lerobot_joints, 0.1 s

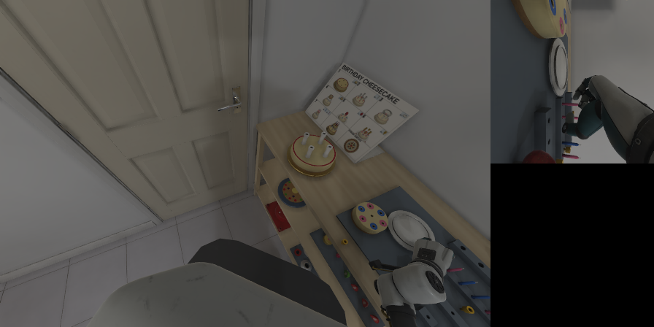R joints -22 28 101 -40 -47 29, 359 -487 57, 10 -74 -66, 98 -2 18, 16, tips 17 25 106, 17 69 108, 6 43 74, -10 40 66, -21 39 60. Torso joints 462. Base. Camera 58 22 696, 55 22 -80, 37 -93 0
{"j1.pos": -21.8, "j2.pos": 28.3, "j3.pos": 101.2, "j4.pos": -40.2, "j5.pos": -46.7, "j6.pos": 29.3, "grip.pos": 17, "thumb_x.pos": 16.9, "thumb_y.pos": 24.8, "thumb_z.pos": 106.3, "index_x.pos": 17.1, "index_y.pos": 68.9, "index_z.pos": 107.9, "middle_x.pos": 6.0, "middle_y.pos": 43.3, "middle_z.pos": 74.5, "ring_x.pos": -9.8, "ring_y.pos": 40.3, "ring_z.pos": 66.0, "little_x.pos": -21.1, "little_y.pos": 39.4, "little_z.pos": 59.6, "t1.pos": 462.4, "forward.pos": 0.0, "left.pos": 0.0, "turn_left.pos": 0.0}

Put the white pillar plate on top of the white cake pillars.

{"j1.pos": -20.2, "j2.pos": 27.6, "j3.pos": 102.6, "j4.pos": -34.4, "j5.pos": -48.1, "j6.pos": 32.3, "grip.pos": 17, "thumb_x.pos": 16.7, "thumb_y.pos": 24.3, "thumb_z.pos": 106.8, "index_x.pos": 16.4, "index_y.pos": 69.4, "index_z.pos": 107.7, "middle_x.pos": 6.0, "middle_y.pos": 43.5, "middle_z.pos": 75.0, "ring_x.pos": -9.8, "ring_y.pos": 40.3, "ring_z.pos": 65.8, "little_x.pos": -20.6, "little_y.pos": 39.4, "little_z.pos": 59.3, "t1.pos": 462.4, "forward.pos": -0.1, "left.pos": 0.0, "turn_left.pos": 0.0}
